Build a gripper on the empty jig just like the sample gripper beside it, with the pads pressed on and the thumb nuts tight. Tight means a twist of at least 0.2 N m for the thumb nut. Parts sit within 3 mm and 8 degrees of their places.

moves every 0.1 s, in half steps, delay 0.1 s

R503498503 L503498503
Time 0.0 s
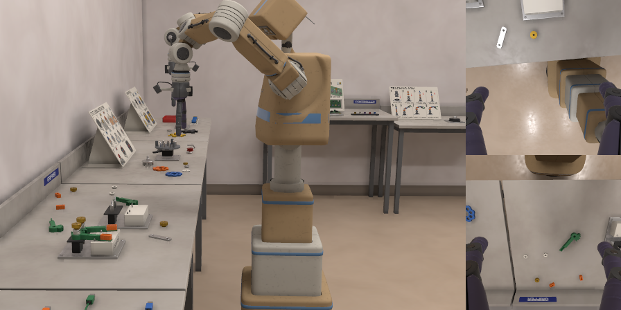C511 R449560809500600500495500400126t500426646i500574647e497487841 L460573717500600500504500600126t500575646i500426647e499490679

R503504503e493516494 L503504503e488520497
R503518503e485540494 L501516502e478554490
R504534501e479562495 L502532500e470582486
R504540501e483564494 L502538500e479574493
R505536503e491550494 L504534501e490552499
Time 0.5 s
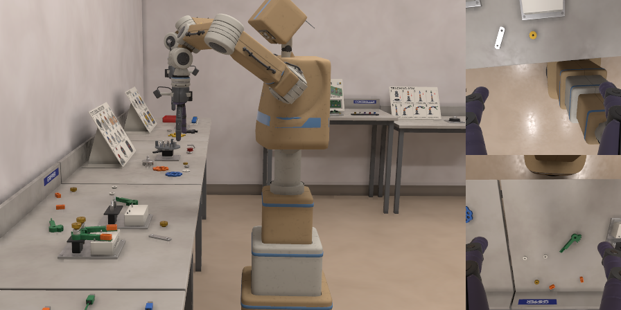C511 R449565809500600500495500400126t500426646i500574647e495494841 L460578717500600500504500600126t500575646i500426647e495499677

R505518503e499526496 L505518503e497524505
Re500510494 Le497508505
R505498503 L503496503
hold
hold
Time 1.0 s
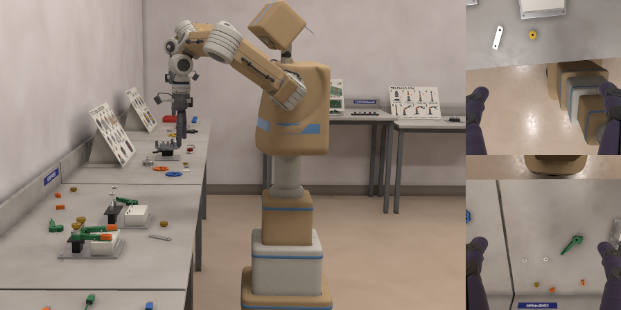C511 R449569809500600500495500400126t500426646i500574647e494500841 L460581717500600500504500600126t500575646i500426647e494505676

hold
B502502503
B506505510
B512510520
B518515530
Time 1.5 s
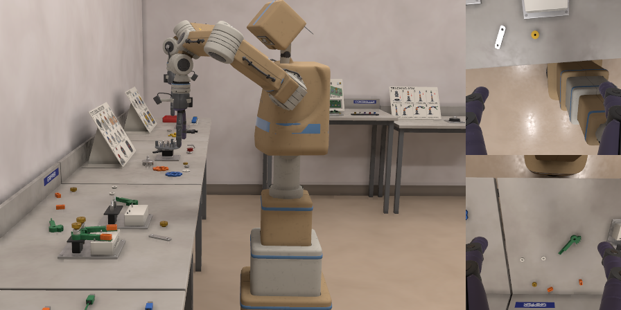C511 R447569806500600500497500400126t500426646i500574647e492500839 L460581714500600500503500600126t500575646i500426647e495505675

B523519540
B527524548
B532528555
B536532562
B538534567
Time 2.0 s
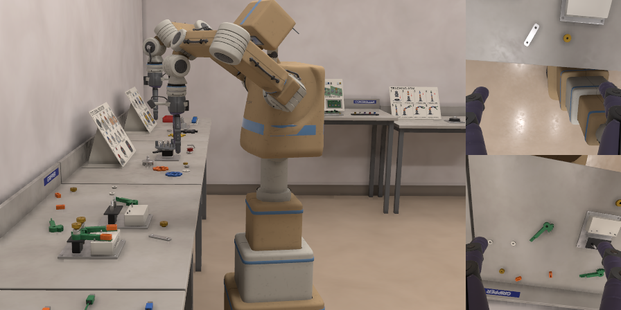C511 R431569776500600500514500401126t500426646i500574647e472500818 L459581688500600500486500599126t500575646i500426647e499505656

B540537571
B542539574
B543539575
B542538574
B541537572
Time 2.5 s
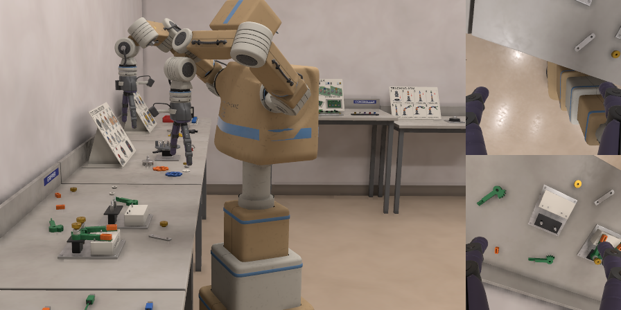C511 R415569719500600501541501409126t500426646i500574647e441500768 L467581642500600500458500591126t500575646i500426647e516505622

B539535568
B536533564
B534530559
B530526551
B526522544
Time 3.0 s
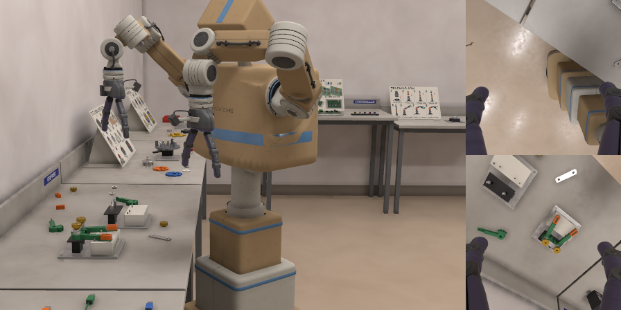C511 R414569677500600501559501419126t500426646i500574647e430499734 L481581612500600500441500581126t500575646i500426647e532505604

B520517535
B514512525
B508508515
hold
hold
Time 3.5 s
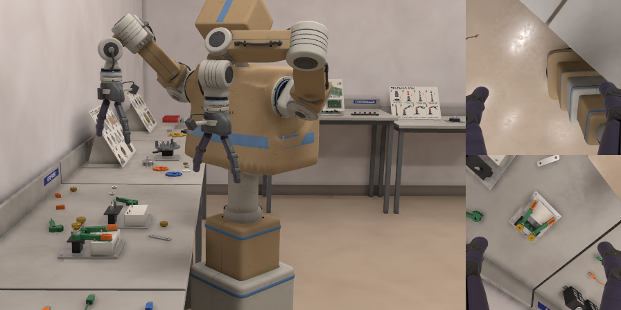C511 R417569657500600501566501425126t500426646i500574647e427499713 L490581599500600500433500575126t500575646i500426647e542505595

hold
hold
hold
hold
hold
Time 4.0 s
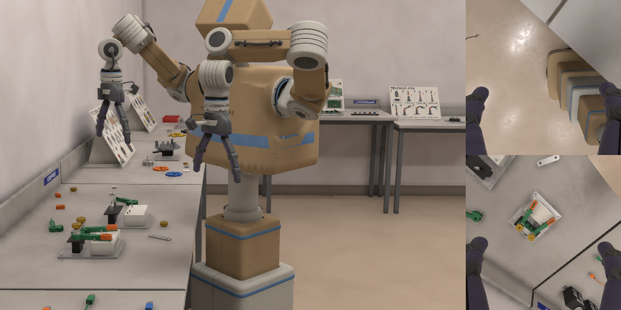C511 R417569658500600500566500425126t500426646i500574647e427500712 L490581600500600500433500575126t500575646i500426647e542505594

hold
hold
hold
R493508513500494500500t500503500i500497500 L506510500e502500499
R480522522500488500500t500512500i500488500e474500520 L514524493e509500498
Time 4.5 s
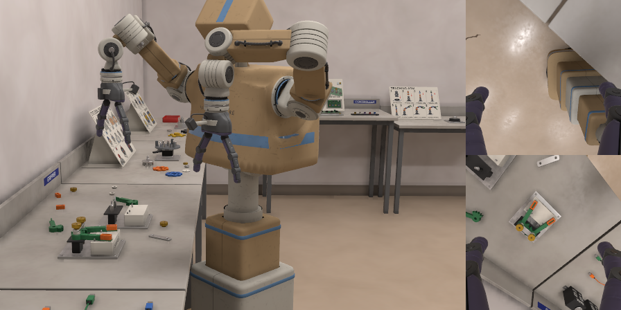C511 R417569658500600500567500425126t500426646i500574647e427500712 L490581600500600500433500575126t500575646i500426647e542505594

R460544535500478500500t500512500e455498538 L525548484e518506494
R444560548498468500500t500510499i500490499e441508545 L533566477e525524484
R434574557498460500500t500507500i500490500 L538576473e527540476
R426582564498456500500t500505500i500489500 L540578473
R423584565500454500500t500505500i500488500 L532560479
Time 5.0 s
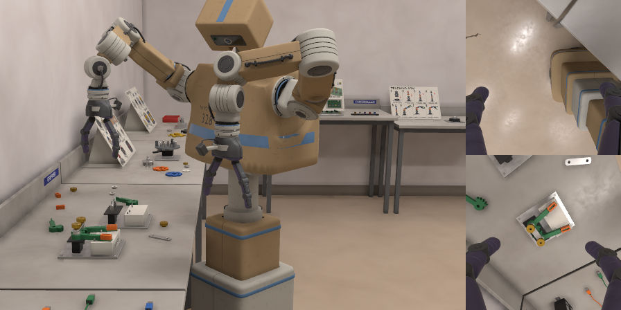C511 R402587670500600500586500449096t500442646i500555647e411503724 L498600593500600500433500575126t500575646i500426647e549512590

R426582564500456500500t500506500i500489500 L521536489
R426582564498456501500t500507500i500488500e443558537 L509514498
R423584565498456501500t500508500i500488500e440574540 L504502501
R422584565500456502500t500508500i500488500e449576537
R424584563500454502500t500508500i500488500e459576531
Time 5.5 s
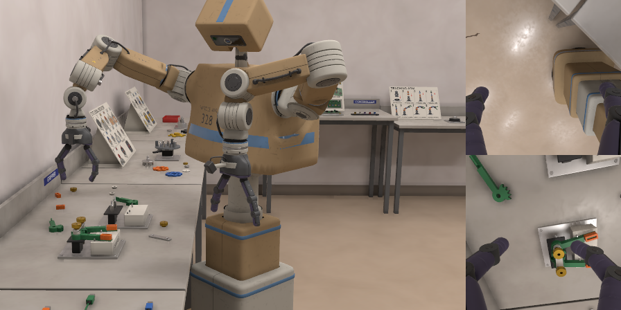C511 R384606684501600500598499483070t500452646i500539647e399514733 L501605591500600500433500575126t500575646i500426647e551515589

R424586563500454502500t500508500i500488500e465576530
R424584563500456502500t500508500i500488500e472578528
R427580560500458502500t500512500i500494500e481572518
R435576553500460502500t500512500i500495500e488568507
R450564541500468502500t500512500e496560499 L501498502
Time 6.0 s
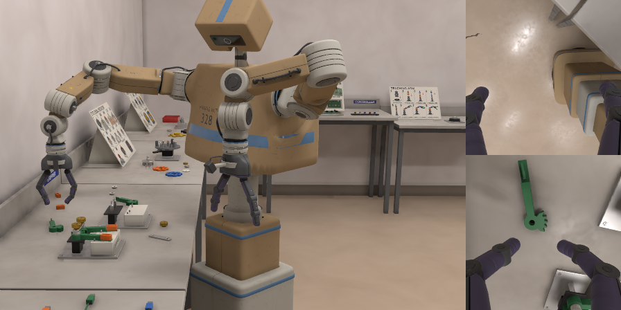C511 R364629699501600500597499522041t500467646i500524647e390533741 L501605591500600500433500575126t500575646i500426647e551515589

R466550528500478502500t500503499i500492498
R482530514t500511496i500480493
R495512505t500504499i500496499
R501504502500500502500t500510498i500492497
Rt500498502i500511503
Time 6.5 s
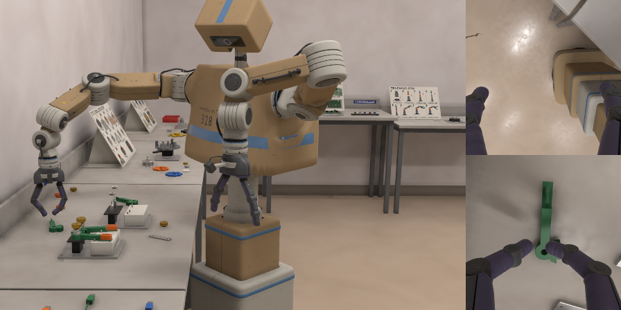C511 R358639705501600500594499535015t500480644i500511644e390543741 L501605591500600500433500575126t500575646i500426647e552516589

Ri500510503
R504496501t500496502
hold
hold
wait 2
R503496503 L501496502
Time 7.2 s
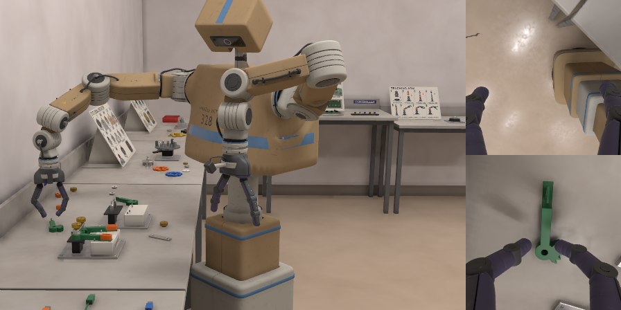C511 R358639704500600500594500535027t500478646i500521647e390543742 L501605591500600500433500575126t500575646i500426647e551516589

R505494503 L503494503
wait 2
L501498502
hold
R503500503
R504506501
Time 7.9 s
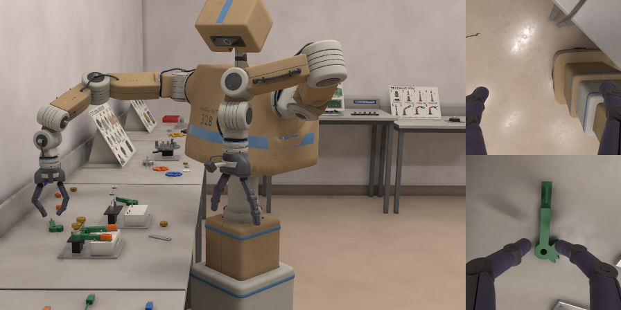C511 R358639705500600500594500535027t500478646i500521647e389543742 L501604591500600500433500575126t500575646i500426647e552516589

R504514501
R504524501
R506532501
R506532501
R503524503
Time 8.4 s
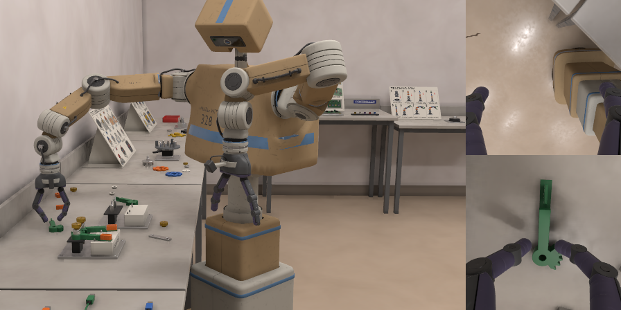C511 R358644704500600500594500535027t500478646i500521647e390546741 L501604591500600500433500575126t500575646i500426647e552516589

R501514502
R503508503t500505500i500495500
R504502501
Rt500505500i500495500
Rt500505500i500495500
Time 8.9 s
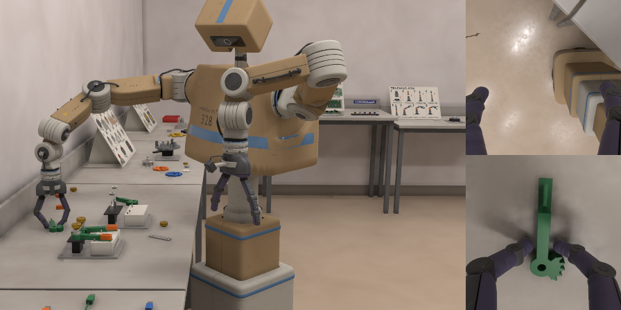C511 R359648704500600500594500535020t500481646i500518647e390549740 L501604591500600500433500575126t500575646i500426647e552516589

Rt500505500i500495500
Rt500505500i500495500
Rt500501500i500499500
Rt500508496i500487494
Rt500517491i500475487
Rt500523487i500467480
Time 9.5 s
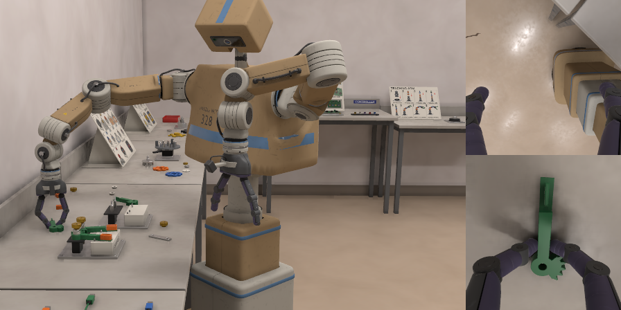C511 R359649704500600500594500535009t500487646i500513646e390549740 L501604591500600500433500575126t500575646i500426647e552516589

Rt500522488i500468481
R501494502t500521489
R501488502
R503474503500500502500
R503458503
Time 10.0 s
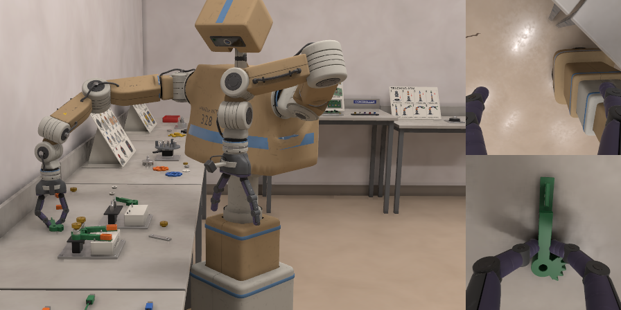C511 R358648704500600500594500535008t500488645i500513646e390549740 L501604591500600500433500575126t500575646i500426647e552516589

R503432503
R503412503
R503404503
R503412503
R504432501
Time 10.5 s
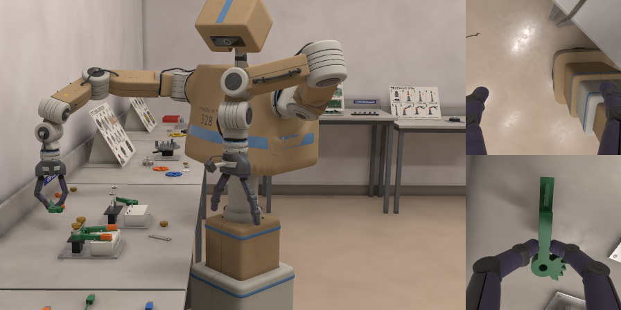C511 R359631704499600500594501535008t500488645i500513646e389537745 L501604591500600500433500575126t500575646i500426647e552516589

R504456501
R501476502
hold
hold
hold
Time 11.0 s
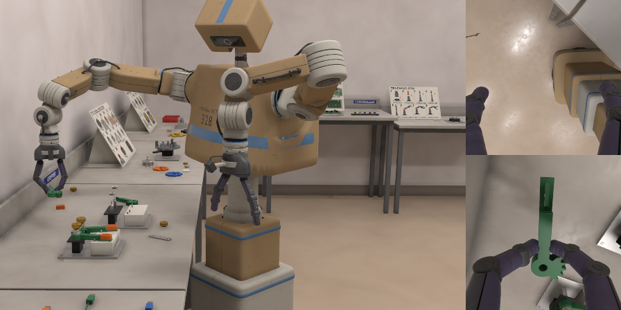C511 R359621704499600500594501535008t500488645i500513646e389531746 L501604591500600500433500575126t500575646i500426647e552516589

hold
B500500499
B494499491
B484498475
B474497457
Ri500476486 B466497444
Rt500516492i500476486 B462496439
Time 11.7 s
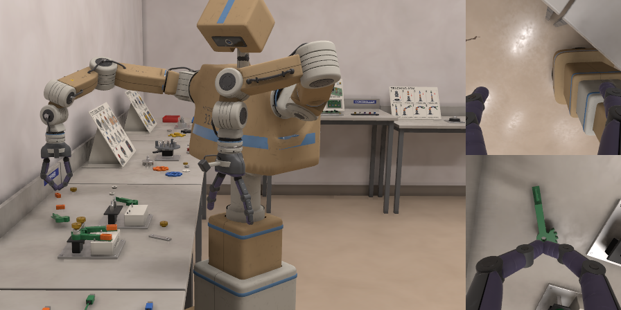C511 R362621718499600500596500529000t500494643i500505643e395531759 L497605596500600500438500579126t500575646i500426647e548515591

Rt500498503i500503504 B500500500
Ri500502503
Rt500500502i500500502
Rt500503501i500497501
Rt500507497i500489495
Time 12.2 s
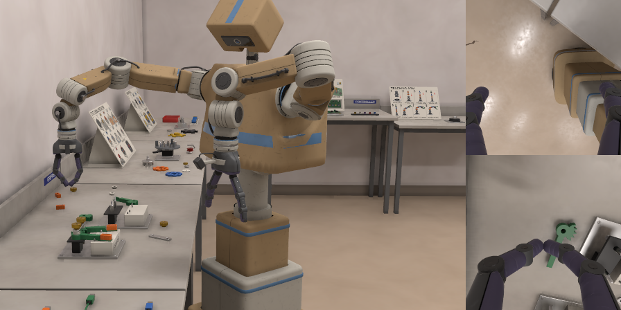C511 R365622726500600501597500525000t500492646i500507646e400533763 L494606598501600501442500581126t500575646i500426647e543516592

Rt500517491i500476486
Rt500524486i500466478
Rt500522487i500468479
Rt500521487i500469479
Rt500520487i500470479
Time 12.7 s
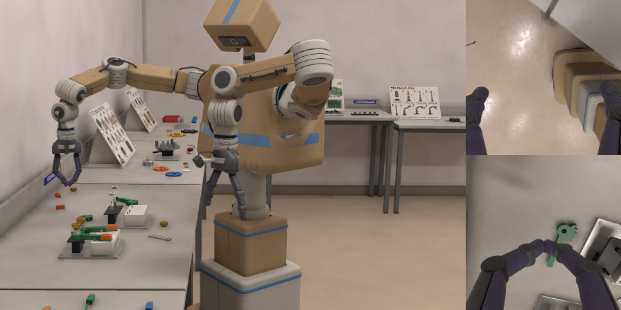C511 R365620728499600500597501525000t500495645i500505646e400532765 L495604600500600500442500581126t500575646i500426647e544516592

Rt500519487i500471480
Rt500518487
Rt500518487i500472480
Rt500517488i500473481
Rt500517488i500475481
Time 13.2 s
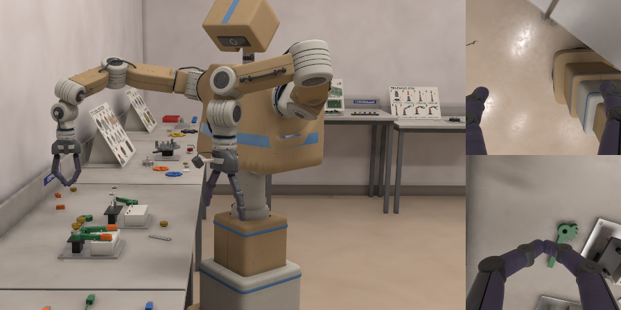C511 R365621728499600500597501525000t500494644i500504645e400532766 L494604600500600500442500581126t500575646i500426647e545516592

Rt500516488i500476482
R507502496500502500500t500512491i500481486
R513510489500506500500t500497498i500499497
R523524473500514500500t500481502i500520504
R536536458500520500500t500478503i500526505
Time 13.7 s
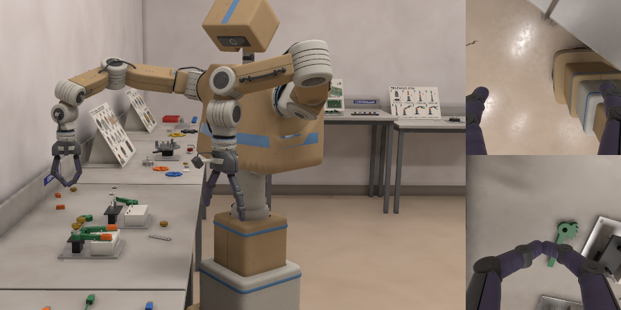C511 R367623726500600500598500522000t500491642i500504642e400533764 L494604600500600500442500581126t500575646i500426647e545516592

R544548447500524500500t500484503i500521505
R547556444500528500500t500495502i500509502
R542552451498524500500t500501501i500501500
R532542465498518500500t500503501i500498500
R517526484t500503500
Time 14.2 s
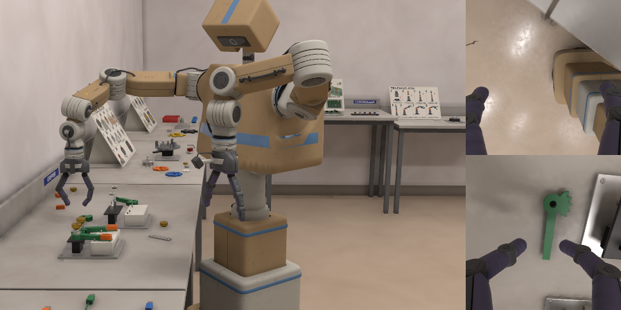C511 R376634714500600500600500503038t500473645i500527647e401541756 L494604600500600500442500581126t500575646i500426647e544516592

R507514496i500498499
R504506501t500502500i500498499
R503502503500500500500
R501498502i500499500
Rt500501500i500499500
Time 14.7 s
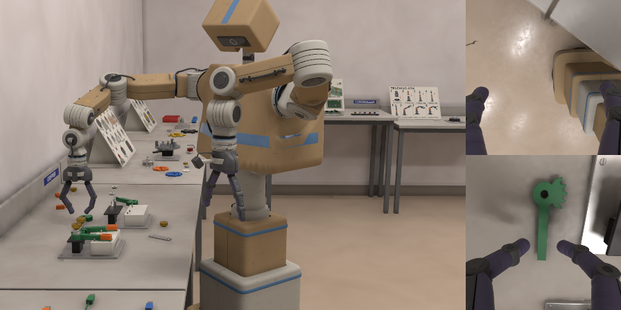C511 R378639711500600500600500499031t500476646i500524646e401544754 L494604600500600500442500581126t500575646i500426647e545516592

hold
R501502502i500499500
R501512502t500501500i500499500
R501520502i500499500
R501520502i500499500
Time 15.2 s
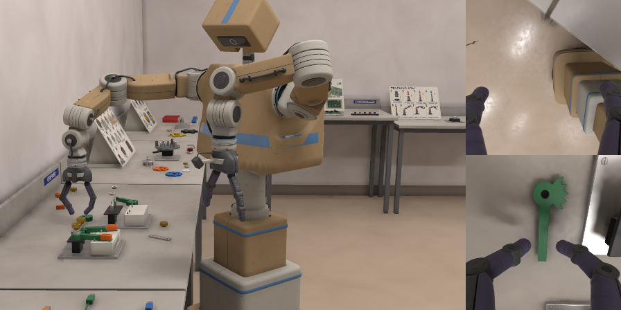C511 R378640711500600500600500499029t500477646i500523646e402545753 L494604600500600500442500581126t500575646i500426647e545516592

R501516502
R503512503
R503512503
R501514502
R501514502
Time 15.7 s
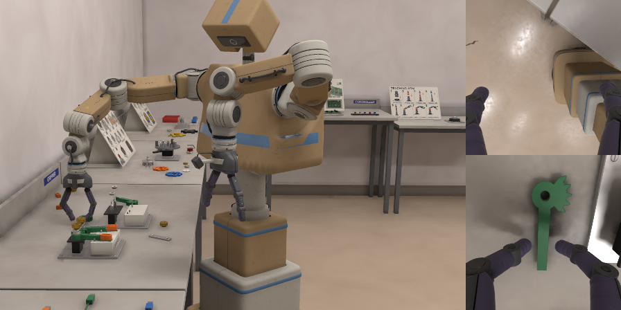C511 R378645711500600500600500499027t500478646i500522646e402548752 L494604600500600500442500581126t500575646i500426647e545516592

R503512503i500499500
R503506503t500504500i500495500
R501502502
Rt500504500i500495500
Rt500504500i500495500
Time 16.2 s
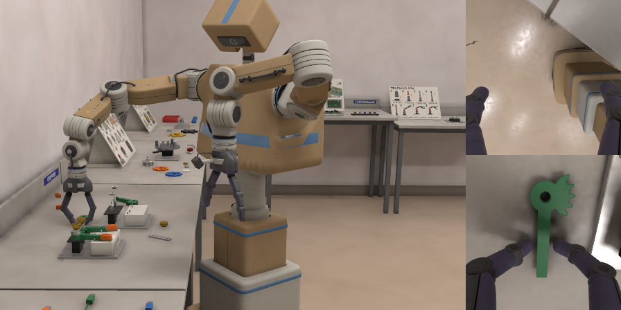C511 R378648711500600500600500499021t500481646i500518646e403551752 L494604600500600500442500581126t500575646i500426647e545516592

Rt500504500i500495500
Rt500504500i500495500
Rt500504500i500495500
Rt500504498i500493497
Rt500512494i500480490
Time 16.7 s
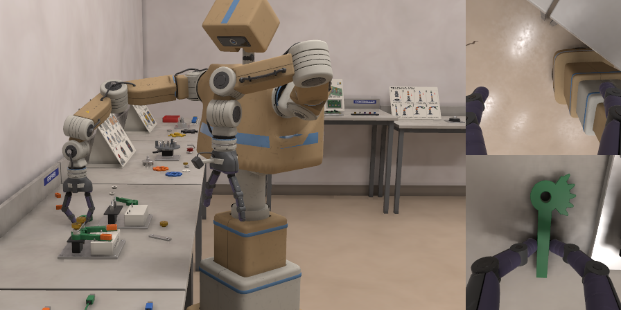C511 R378648711500600500600500499011t500486646i500513647e403551752 L494604600500600500442500581126t500575646i500426647e545516592

Rt500520489i500470482
Rt500522489i500469481
R503494503i500469482
R503492503
R501490502
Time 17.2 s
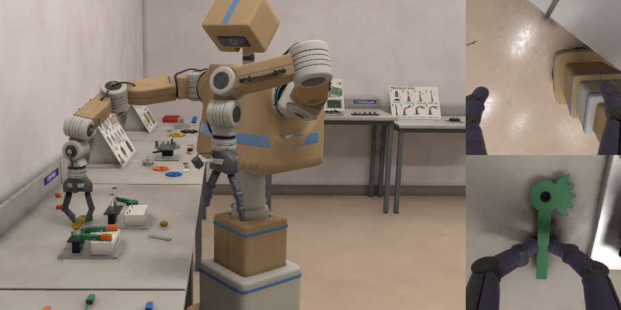C511 R378648712500600500600500499008t500487645i500511646e402550752 L494604600500600500442500581126t500575646i500426647e545516592

R501488502
R502486500
R503488503
R503480503
R503464503
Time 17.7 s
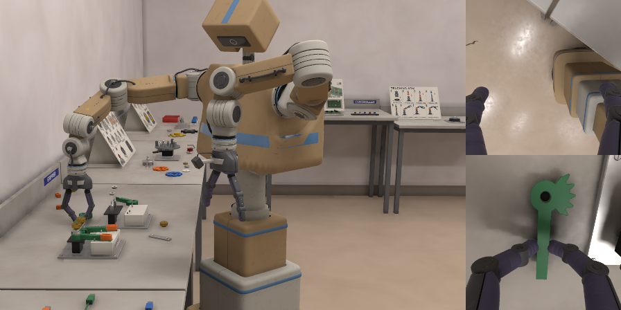C511 R378645712500600500600500499008t500487645i500511646e402548753 L494604600500600500442500581126t500575646i500426647e545516592

R501438502
R501414502
R503400503
R503396503500500500500e505426505
R503410503e508432500
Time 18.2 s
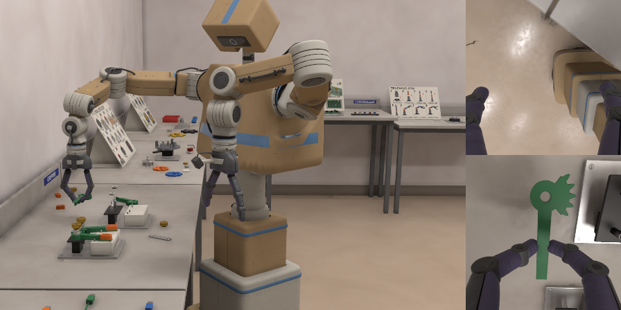C511 R378624712499600500600501499008t500487645i500511646e401535757 L494604600500600500442500581126t500575646i500426647e545516592

R503428503e509450498
R503456503
R501480502
hold
R501498502
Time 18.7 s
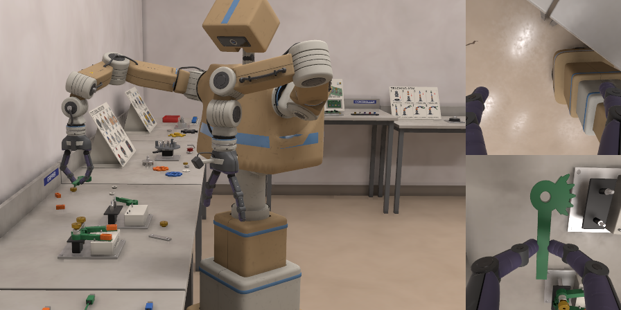C511 R378614712500600500600500499008t500487645i500511646e402528757 L494604600500600500442500581126t500575646i500426647e544516592

hold
hold
hold
R501498502
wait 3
R501498502 B501500497
B501498488
B501496476
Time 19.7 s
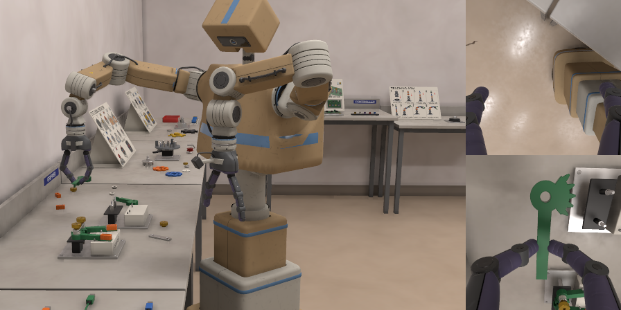C511 R378614712500600500600500498008t500487645i500511646e402528757 L494604600500600500442500582126t500575646i500426647e544516592

B500494464
B501493453
B501491442
B501489433
B501488427
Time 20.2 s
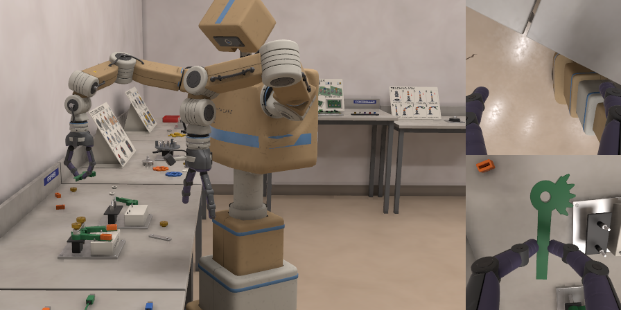C511 R376614734500600500599500484008t500487645i500511646e407528775 L475604607500600500454500589126t500575646i500426647e524516592

R503498503 B501488422
B501488420
B502487417
B502487421
B501488423
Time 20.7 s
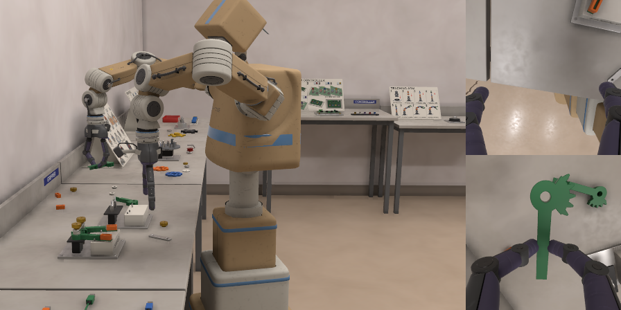C511 R381615777500600500591500458008t500487645i500511646e422528809 L442604628500600500480500598126t500575646i500426647e485516600

B501489427
B501490435
B501491445
B501493456
B501494467
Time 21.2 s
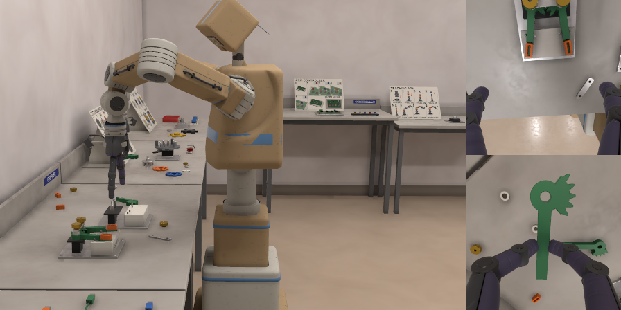C511 R397615815500600500577500436008t500487645i500511646e446528836 L417604655500600500506500600126t500575646i500426647e450516618

B501496478
hold
hold
hold
hold
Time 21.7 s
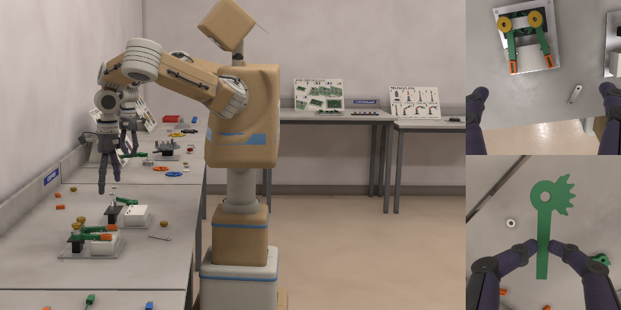C511 R401615822500600500573500432008t500487645i500511646e450528840 L413604662500600500512500599126t500575646i500426647e445516622

hold
R504498499 Lt500499500i500501500
R504494491495496505500 L499496510505496495500t500488500i500512500
R505488479489492510500 L497494520513492491500
R507482465481486516500 L496490532520488487500t500490500i500511500
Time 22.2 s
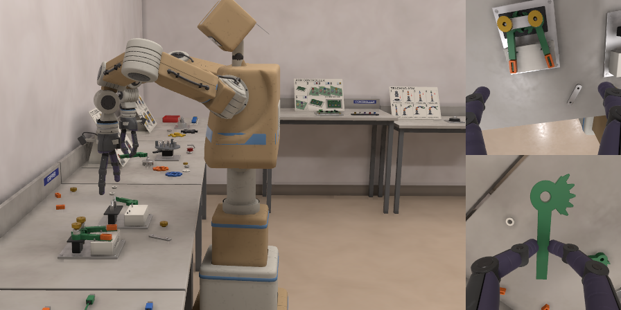C511 R401614821499600499574500433008t500487645i500511646e451528840 L413604662501600501510498599124t500571646i500430647e445516622

R508478453474482520500 L494488540525486484500t500493500i500511500
R509478451472482522500 L492490546526484480500t500494500i500511500
R507478450472482522500 L491490545528482478500t500495500i500511500
R507478448472482522500 L491490545528482478500t500494500i500511500
R507478448471480524500 L491492543528482480500t500493500i500511500
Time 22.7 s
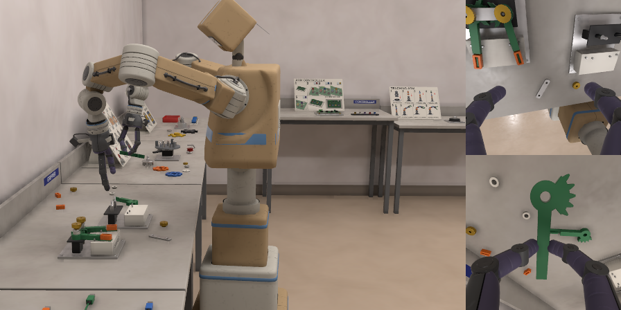C511 R402610809484596477583501444008t500487645i500511646e459529852 L411602673515596523495477597091t500556646i500448647e442519623

R508478446471480524500 L492490546528484480500t500492500i500511500
R507478448471480524500 L492490546528482480500t500492500i500511500
R507478448472480522500 L492490546530482481500t500492500i500512500
R507480448472480522500 L493492544530482479500t500492500i500512500
R506480446471480524500 L493492544530482479500t500492500i500513500
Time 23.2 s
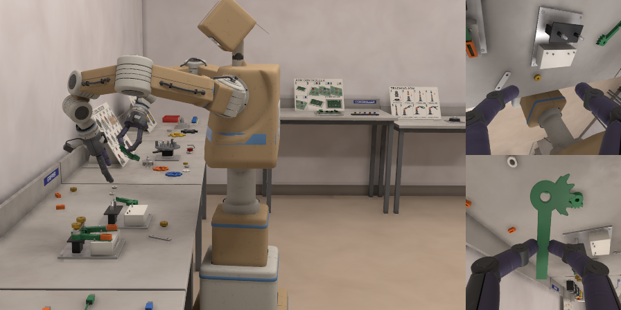C511 R403604795472583452591507458008t500487645i500511646e467535861 L408600685526583549475457587063t500545647i500465647e439526624

R506480446471480524500 L492492546528482478500t500489500i500506500
R507480448471480524500e510530511 L492492546528482480500t500488500i500505500
R505480448471482524500e505530505 L494492546528482480500t500487500
R505480448471482524500e502530500 L494492546530482481500t500496499i500508498
R506480446471480524500e499538498 L493492544530482481500t500489496i500519493
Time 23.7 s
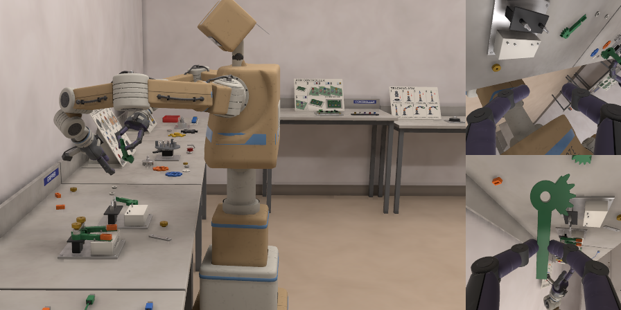C511 R404599779467560427594518473008t500487645i500511646e470544865 L405598699530560574451444566033t500526647i500477647e437539623

R506480446471480524500e492538492 L493492544530482479500t500497500i500499500
R505482448472480522500 L495494544528482478500
R503478447471480524500 L494490548530482479500i500490503
R506484446471482524500 L494494546530480481500
R506482446471482524500 L494492546530480481500
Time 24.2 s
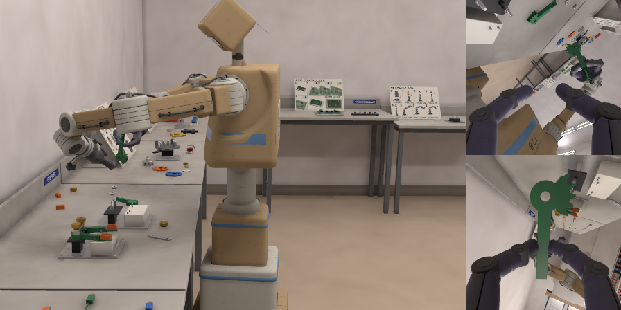C511 R405594766472536411594530483008t500487645i500511646e468552862 L403596710528537589433441545027t500523646i500479646e438551623

R506480446471482524500 L494492546528482478500
R504480445471480524500 L496494548528482478500
R503480447474482522500 L496494547528482480500
R503484457479486517500 L496494538525484484500
R504488468484490513500 L499494529518488488500
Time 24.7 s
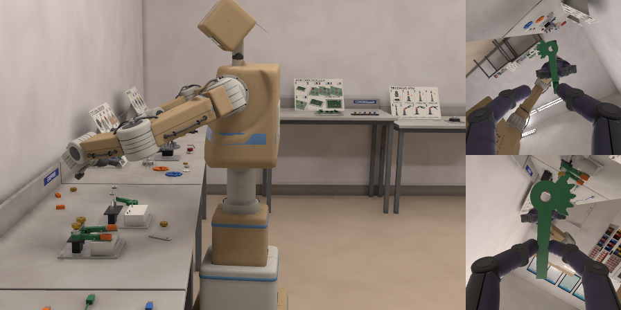C511 R405589752484508402588545489008t500487645i500511646e462563854 L401594722517509598418446519029t500523646i500478646e441568625

R504492483490494508500 L502496517510492494500
hold
hold
hold
hold
